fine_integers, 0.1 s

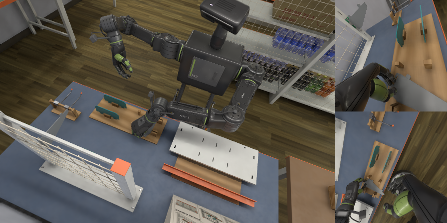R 277 -345 1016, 32 86 -40, 0 -42 -91, 33, tips 15 22 124, 24 71 126, 7 71 126, -10 40 66, -21 40 60. L 451 -194 826, -6 13 -99, -60 79 14, 10, tips 15 -35 124, 24 -60 126, 6 -59 125, -10 -40 66, -22 -39 59. Base. Camera 817 -12 1632, -55 -11 -83, -35 93 11
27704,-34498,101567,-19854,2088,-3256,3339,1543,2246,12417,2426,7067,12554,674,7104,12572,-958,4036,6590,-2116,3956,6026,45060,-19370,82629,9953,-29562,-2259,1017,1455,-3454,12406,2378,-6027,12586,596,-5914,12541,-959,-4033,6563,-2159,-3939,5948,0,0,0

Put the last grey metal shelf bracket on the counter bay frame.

27724,-34502,101558,-19855,2088,-3255,3351,1540,2253,12417,2424,7069,12552,677,7100,12575,-959,4038,6571,-2097,3961,6025,44956,-19348,82373,9911,-29522,-2312,1103,1522,-3448,12497,2382,-5729,12498,706,-6423,12750,-962,-4046,6529,-2131,-3866,5977,-3,-11,-2
